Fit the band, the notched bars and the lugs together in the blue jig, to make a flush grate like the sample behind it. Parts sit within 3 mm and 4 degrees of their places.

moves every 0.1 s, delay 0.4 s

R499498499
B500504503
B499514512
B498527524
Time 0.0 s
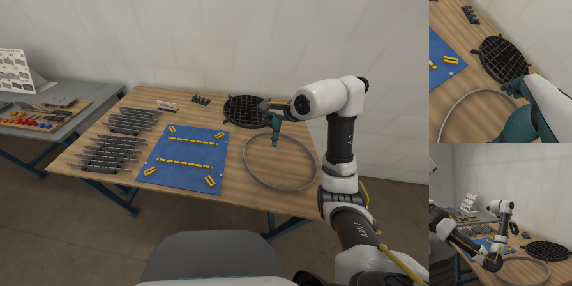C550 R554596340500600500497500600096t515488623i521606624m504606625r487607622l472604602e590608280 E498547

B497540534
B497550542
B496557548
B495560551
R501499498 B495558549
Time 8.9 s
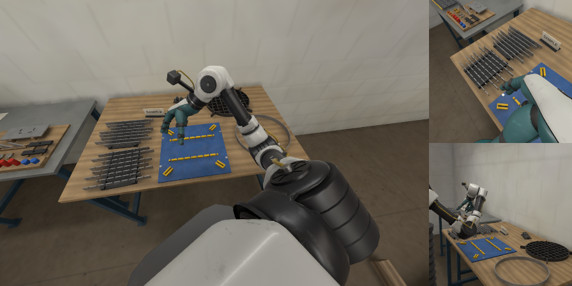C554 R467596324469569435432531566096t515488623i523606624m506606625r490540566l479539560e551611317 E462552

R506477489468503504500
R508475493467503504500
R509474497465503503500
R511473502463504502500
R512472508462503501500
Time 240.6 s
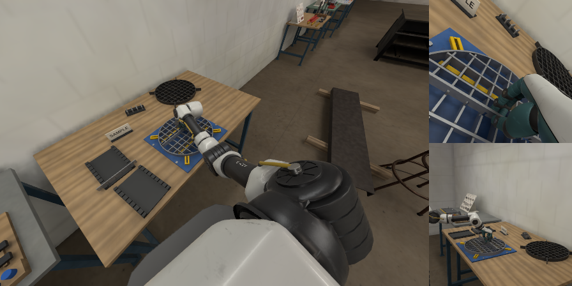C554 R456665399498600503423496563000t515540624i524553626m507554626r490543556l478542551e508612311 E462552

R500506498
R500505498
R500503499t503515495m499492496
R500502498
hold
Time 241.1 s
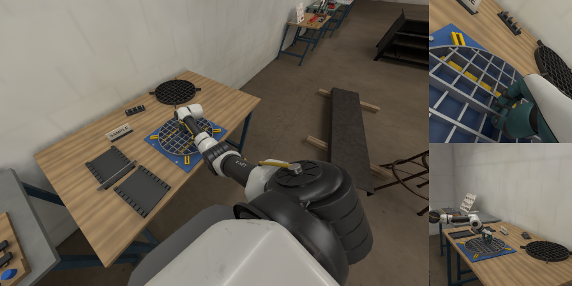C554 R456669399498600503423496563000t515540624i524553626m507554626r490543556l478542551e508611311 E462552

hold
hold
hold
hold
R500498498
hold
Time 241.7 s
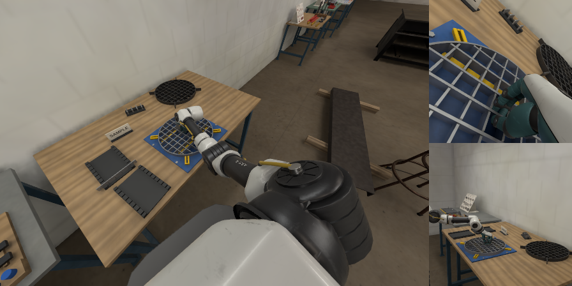C554 R456671400497600503423496563000t515539625i524554626m507554626r490543556l478542551e507611312 E462552

hold
R500499498t501507498i499496499m499496498
Rt500499500i500499500m500499500
Rt500498500i500502500m500502500
Rt500496500i500504500m500504500
Rt500494499i500510500m500507499r500499502l500499501
Rt500496500i500508500r500500504l501497503
Rt500498500i499506499m500502500r500499504l500499504
Ri499502499r500499503l500499503
Ri500499500r500497504l500499505
Ri500498500r500498504
Ri500497500m499501500l501500504
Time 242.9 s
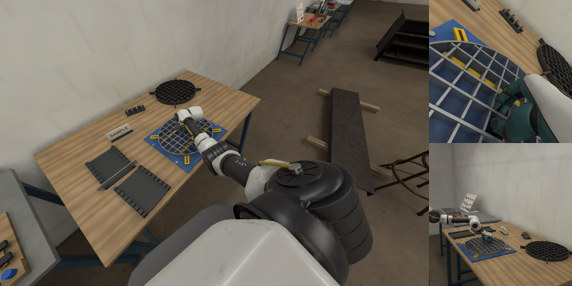C554 R456671399498600503423496563013t515533624i524562626m507560625r490543559l478540553e507611312 E462552

Rr500500502
Rr500500502
R500497499
R500492499
R500485499
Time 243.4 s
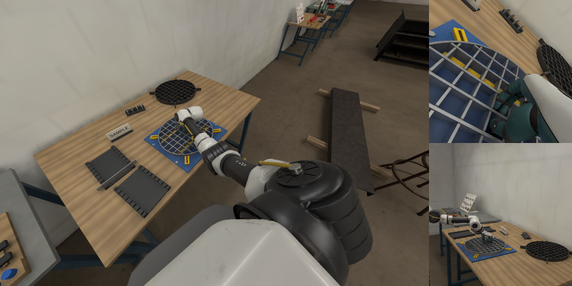C554 R456671399498600503423496563012t515533625i524561625m506560625r490540565l479539559e507611312 E462552

R498479497
R495476494500502500500m501500500
R484479487500506500500
R472485480499510499500
R462492473498513499500
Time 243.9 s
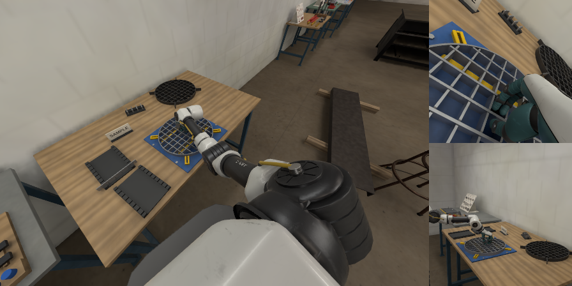C554 R456668400498600503423496563013t515533625i524560625m506561625r490540566l479539560e508612311 E462552

R458496471498514498500
R466499475498512498500
R478498484499508499500
R490498492
R497498497500501500500
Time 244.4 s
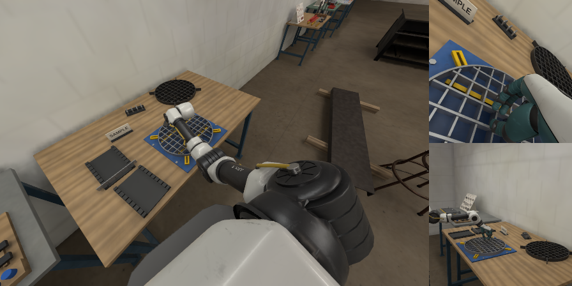C554 R444661391499600502433498574013t515533625i524560625m507561625r490540566l479539560e498613303 E462552

hold
hold
R499498498
hold
hold
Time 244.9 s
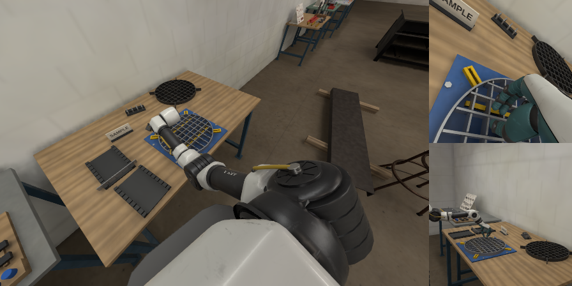C554 R436661386500600500440500580013t515533625i524560625m507561625r490540566l479539560e493612300 E462552

B498506505
B494516515
B489527526
B486536534
B483542540
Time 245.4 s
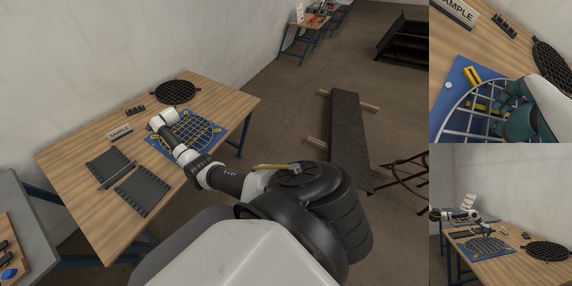C554 R436661386500600500440500580013t515533625i524560625m507561625r490540566l479539560e493612299 E462552

B481545543
B481545543
B483542540
B486535534
B489528527
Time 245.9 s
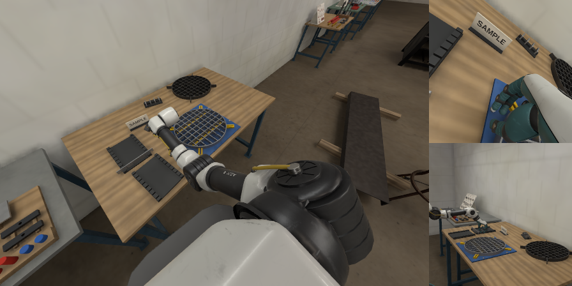C554 R435661385500600500440500580013t515533625i524560625m507561625r490540566l479539560e491613296 E462552

B493518518
B497507507
hold
hold
hold
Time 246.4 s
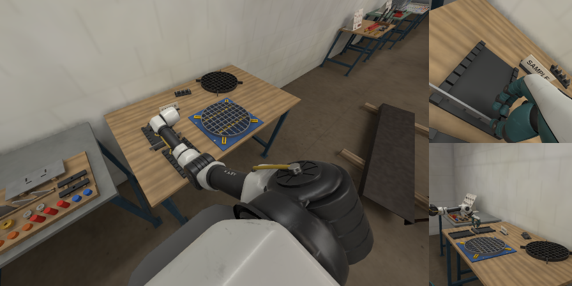C553 R436661387500600500440500580013t515533625i524560625m507561625r490540566l479539560e494612301 E462552

hold
hold
hold
hold
hold
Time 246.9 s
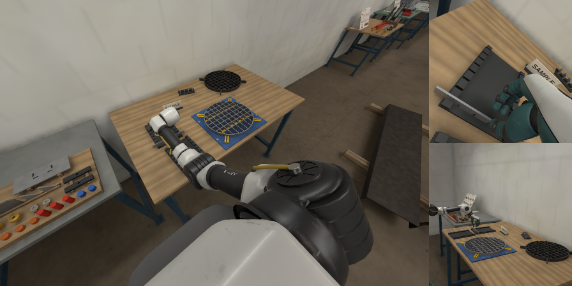C554 R436661386500600500440500580013t515533625i524560625m507561625r490540566l479539560e493612299 E462552

hold
hold
R498501498
R497504498
R497509498
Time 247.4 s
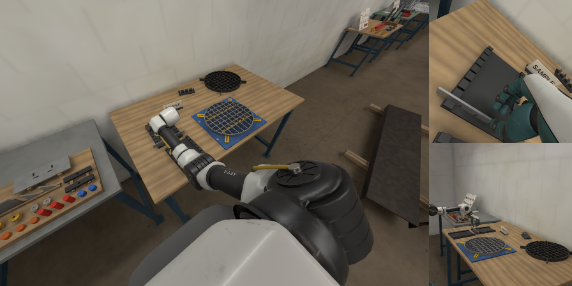C554 R436661386500600500440500580013t515533625i524560625m507561625r490540566l479539560e493612300 E462552

R498512498
R499514498
R499514498
R500512499
R500508499
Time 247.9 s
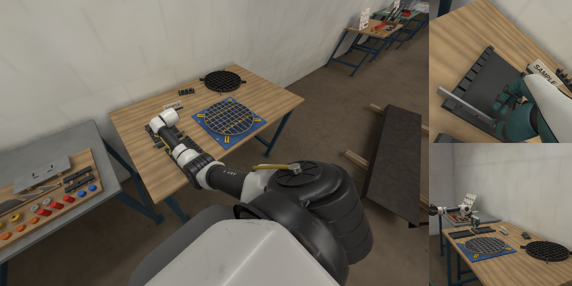C554 R435664386500600500440500580013t515533625i524560625m507561625r490540566l479539560e493612300 E462552

hold
hold
hold
Rt500506500i500496500m500495500
hold
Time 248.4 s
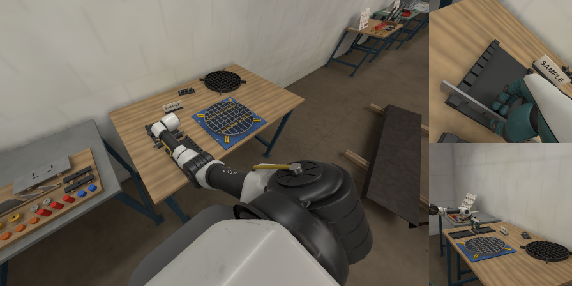C554 R435671386500600500440500580013t515533625i524560625m507561625r490540566l479539560e493611301 E462552

Rt500506500i500496500m500495500
Rt500505500i500496500m500495500
Rt500502500i500496500m500495500
Rt500500499i500495500m499500500
Rt501508497i499498499m499497498r500500499
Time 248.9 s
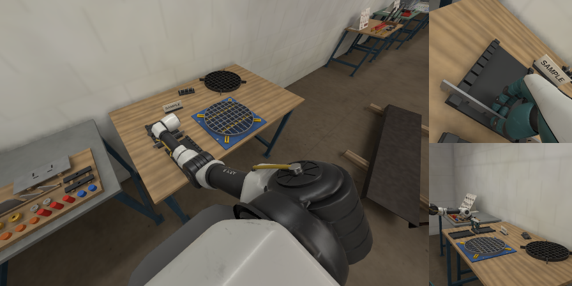C554 R435671386500600500440500580002t515538625i524556625m507556625r490540566l479539560e493611301 E462552

Rt501515495i499497498m499495497r500500497l500500498
Rt502519494i498495497m500493497
Rt502517494r500500497l501500497
Ri498493497m499492496r500500497
Rt501515495r500500497l501501498
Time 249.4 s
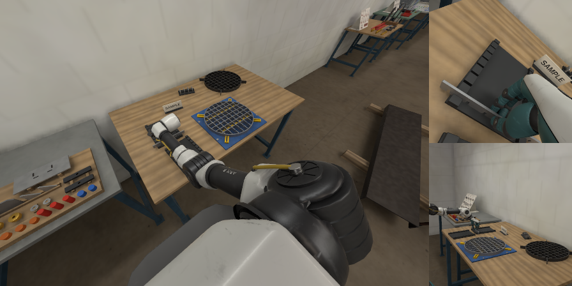C554 R435671386500600500440500580000t515539624i524554625m506554625r490540565l479539559e493611301 E462552

Rr500500497l500500498
hold
Rr500501497l500500498
hold
R500493499l500501498
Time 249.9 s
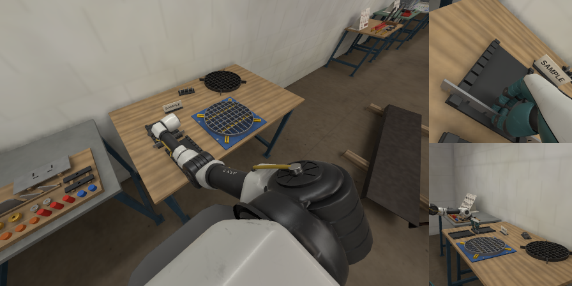C554 R435671386500600500440500580000t514540625i523555625m506555626r490540560l479540555e493611301 E462552

R500486499
R500477499r499501499l500501498
R502472498
R510471500
R520475502r500501499l500501499
R534482507501499500500
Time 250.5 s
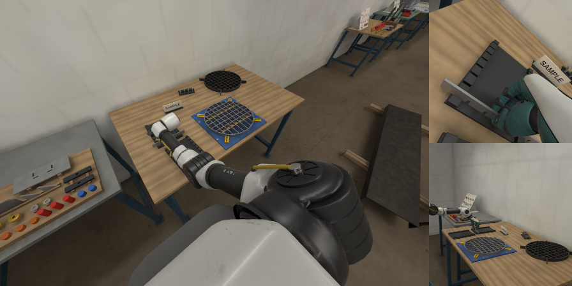C554 R435667386500600500440500580000t514541625i523555625m506554626r490541557l478541552e493612300 E462552

R546491509
R554496510500500501500
R557497510500500501500
R558497510
R558498511501500500500
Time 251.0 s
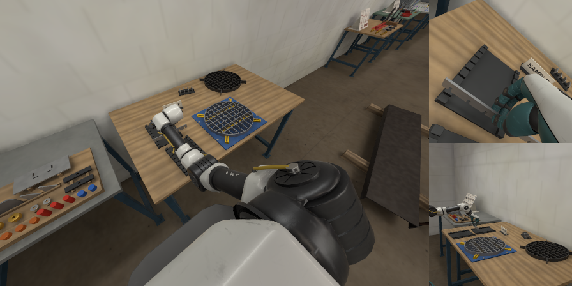C554 R445657388500600501440499580000t514541625i523555625m506555626r490542556l478542551e501617300 E462552

R557498511
R557498511
R558498511501500501500
R558498511
R558498510
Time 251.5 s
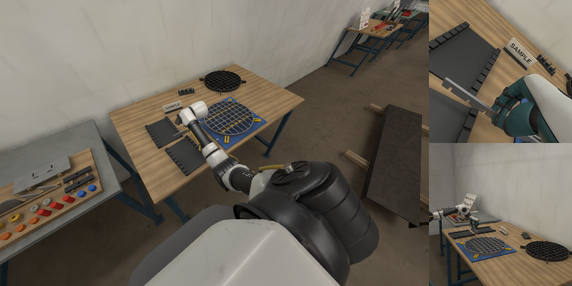C554 R473657394499600502440498580000t515541625i523555625m506554626r490542556l478542551e524623303 E462552

R558497510
R558498510501499500500
R557497511501499501500
R557497511
R557497511
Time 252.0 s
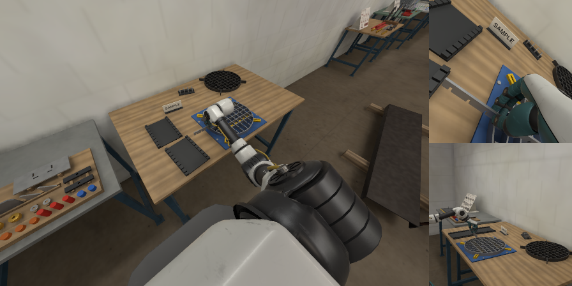C554 R501657399498600503440497580000t515541625i523555625m506555626r490542556l478542551e551620307 E462552

R557498510501500500500
R554498510
R545497508
R534498506
R518502502
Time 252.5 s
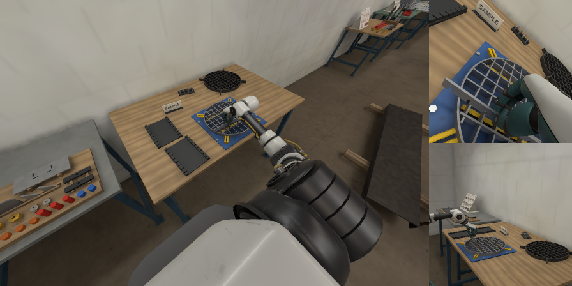C554 R530657405497600503439495579000t515541625i523555625m506554626r490542556l478542551e573608309 E462552

R507507500t500515495r500501500
R501509499
R499509499
R499505499
hold
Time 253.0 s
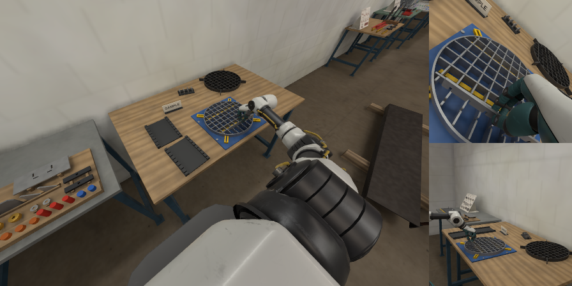C554 R547658409497600504439495579000t514541625i523555625m506554626r490542556l478542551e579602310 E462552

R500498498
hold
hold
hold
R499498499500499500500
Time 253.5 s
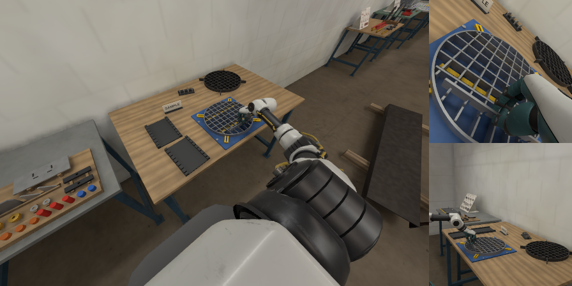C554 R547662409497600504439495579000t514541625i523555625m506555626r490543556l478542551e577603310 E462552

R499500499500498499500
R499501498499498498500
R499501498
R499501498499499499500
R499502498
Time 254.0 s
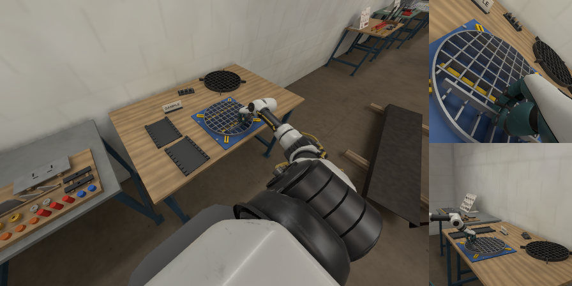C554 R547662409497600504438495578000t514541625i523555625m506555626r490543556l478542551e577603311 E462552

R499503499
R499504499
R499505499
R499506498
R500506498
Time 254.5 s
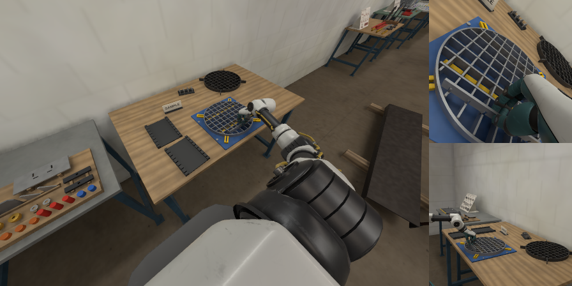C554 R547665409499600502437497577000t514541625i523555625m506555626r490543556l478542551e575605311 E462552

R500506498
R500505499
R499504499
R499502498
R499500498
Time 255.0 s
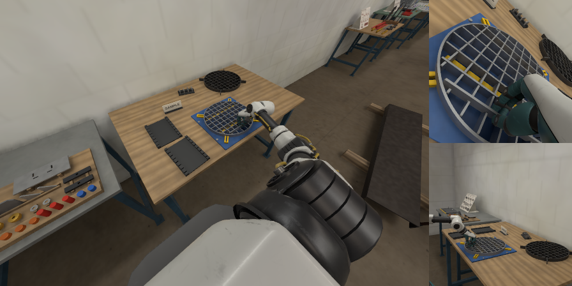C554 R547668409499600502437497577000t514541625i523555625m506555626r490543556l478542551e573606311 E462552

hold
hold
Rt500507498i500496499m500496498
Rt501500500i500499500m500499500
Rt500498500i500502500m500502500
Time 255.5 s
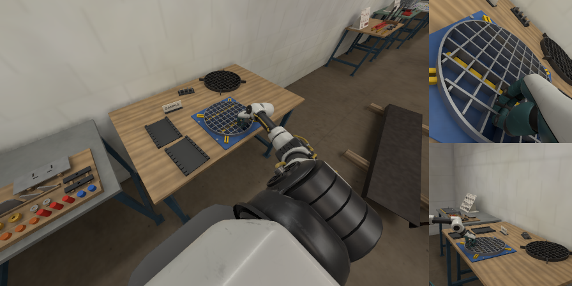C554 R547670409499600503437497577000t514541625i523555625m506555626r490543556l478542551e571607312 E462552

Rt500496500i500504500m500504500
Rt500493499i500507500m500506499r500499502l500499501
Ri500507500r500500504l501497503
Rt501497500i500506500m500502500r500499503l500499504
Ri500504500r500498506l501499503
Rr500498505l501499506
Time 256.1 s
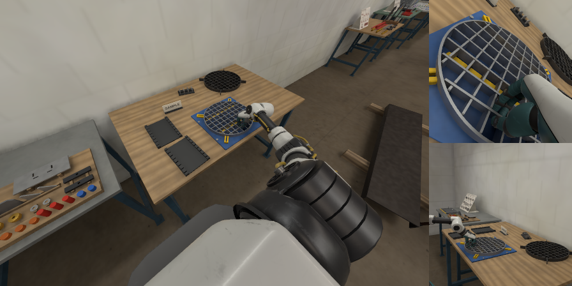C554 R547670409499600502437497577008t514536625i523559625m506559626r490543556l478542551e571607312 E462552

Ri501502500r500499505
Ri501501500r500500502
Ri501500500r500500502
Rt500500499i500499500r500500501
hold
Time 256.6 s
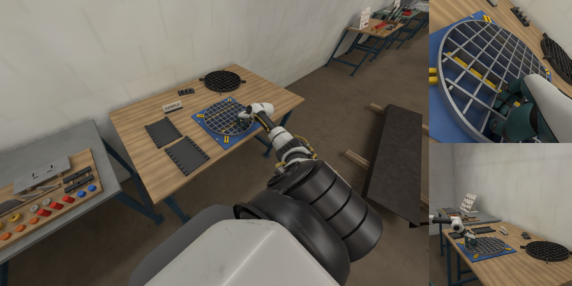C554 R547670409499600502437497577015t515533625i523565625m506561625r490540564l479539558e571607312 E462552

Ri500499500
Ri500498500
R499498499
hold
Ri500499500
R499498498m501500500
hold
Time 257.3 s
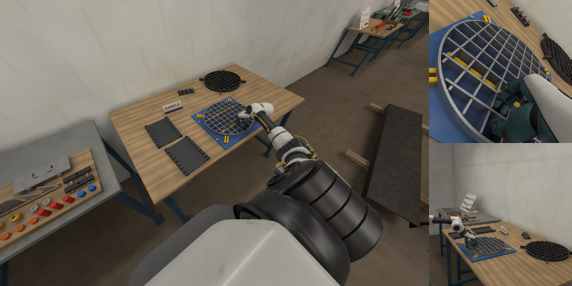C554 R547670409499600502437497577014t515533624i524563625m506561625r490540566l479539559e571607312 E462552

R499497498
R499493498
R499487498
R500479499
R500472499
R500469498i500498500
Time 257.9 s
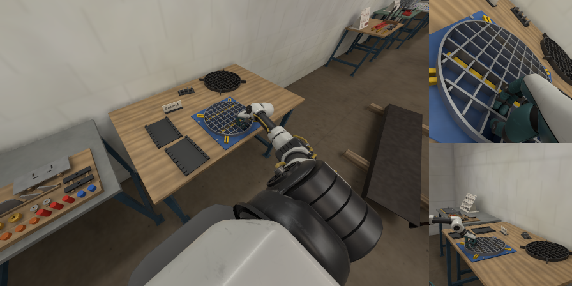C554 R547670409499600502437497577014t515533624i524563625m507561625r490540566l479539559e572607312 E462552

R499470498
R499476498
R499482499
R500490499
R500495499
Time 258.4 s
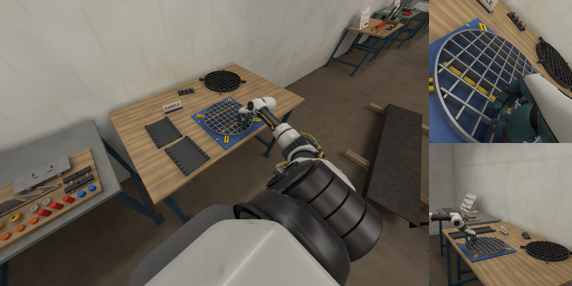C554 R547659409499600503437497577013t515533624i524562625m507561625r490540566l479539559e578602311 E462552

hold
hold
Rt500499501i500502501m499499499
Rt499490503i499513503m499493494
Rt500474503i499529503m498482476
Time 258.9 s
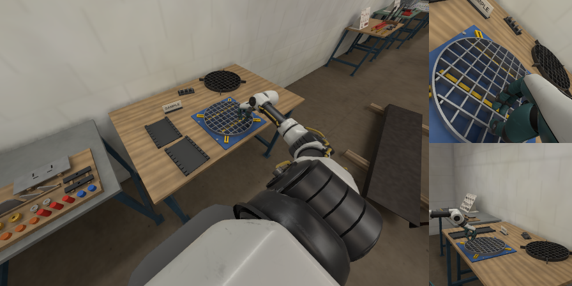C554 R547654409499600502437497577013t515533624i524561625m507561625r490540566l479539559e580599312 E462552

Rt500466500i496536499m500485462
Rt500466496i493530495m500494462
Rm501499478
Rt500490497i495507497m501499491
Ri498502499m501500495
hold
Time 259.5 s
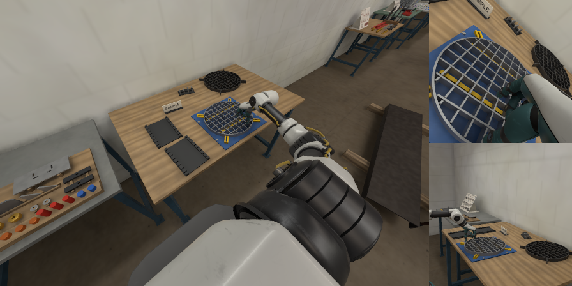C554 R547654409499600502437497577058t515498626i520599626m505543586r490540566l479539559e580599312 E462552

Rm500501498
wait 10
R498493501501498499500t500504501i500498501
R496487504502496498500t500517501i500488501
R493480511504493496500
R491476516506491494500t500513500i500488500
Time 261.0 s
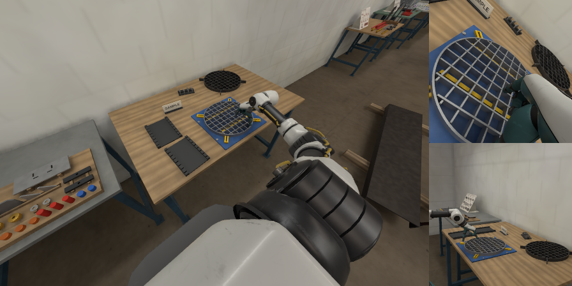C554 R547654409499600502437497577071t515488623i515604624m506544574r490540566l479539559e580599312 E462552

R489475521508488493500t500513500i500489500
R488477523509487492500t500515500i500488500
R487484525509486492500t500514500i500488500
R488491525509486491500t501510500i500488500
R489496522509487492500t501508500i500488500
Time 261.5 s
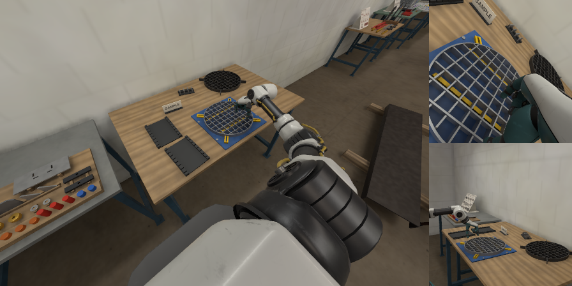C554 R544645416505599511427497568042t515508624i515587626m506544574r490540566l479539559e574599317 E462552

R490497519508488493500t500508500i500488500
R493498513506491495500t499509500i500489500
R495497507504495496500t500505500i500494500
R497498501502498498500t500503500i500496500
Rt500499500
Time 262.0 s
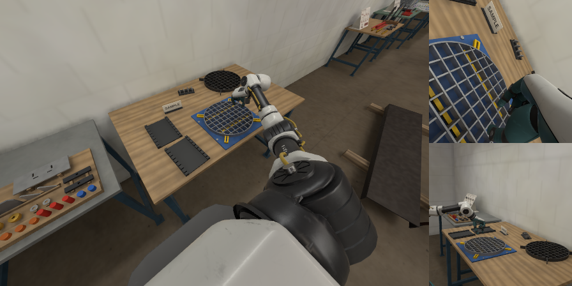C554 R539641428514595527413499549015t515526624i515568626m506543574r490540566l479539559e557597326 E462552

Rt501504499i501493498m500500499r500500499l500500499
Rt500502500i500499500m499500500r499500500l500501500
Rt500503499i500497499m500500499r500500499
Rt501506498i501495498m500500497r500500498l500501498
Rt500500501i500502500m500500501r500500501l500500501
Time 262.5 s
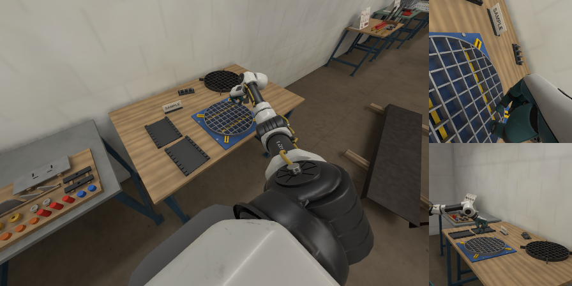C554 R538641431516594531411500545005t515531624i516559625m506544574r490540566l479539559e553596328 E462552

R501497498r500500501l500499501
Rt499497501m500500502
hold
hold
hold
hold
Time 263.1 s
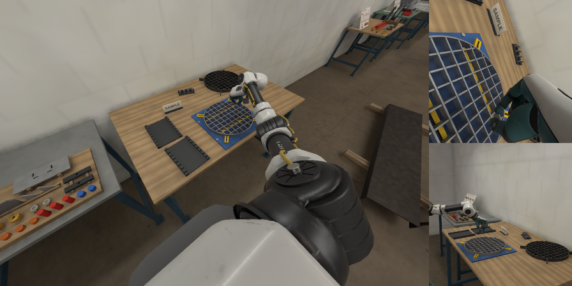C554 R538641431516594531411500545003t515534625i516559625m506544575r490540566l478539560e553596328 E462552

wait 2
Re501503501
R500497497e503507501
Re504511501
Re503511502
Re503512503
Re503513503
R500496498e503514504
